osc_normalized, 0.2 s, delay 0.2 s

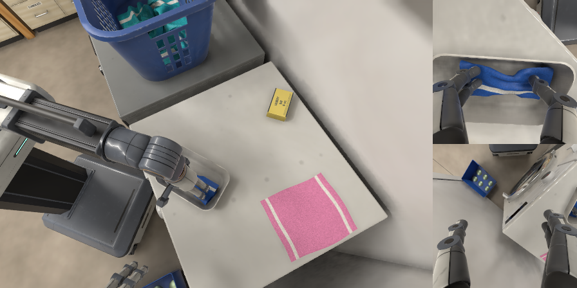R 644 -107 1024, 0 0 -100, 0 100 0, 126, tips 0 -75 146, 12 74 147, -12 74 147. L 637 171 873, 0 0 -100, -98 18 0, 81, tips 0 50 146, 12 -49 147, -12 -48 147. Camera 801 94 1508, -18 32 -93, 94 33 -7

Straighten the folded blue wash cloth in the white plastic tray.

[0.000, 0.000, 0.000, 0.000, 0.000, 0.000, -1.00, 0.000, 0.000, 0.000, 0.000, 0.000, 0.000, 0.000, 0.000, 0.000, 0.000, 0.003, -0.007, 0.000, 0.000, 0.000, -0.70, 0.000, 0.000, 0.000, 0.000, -0.006, -0.002, 0.000, 0.000, 0.000]
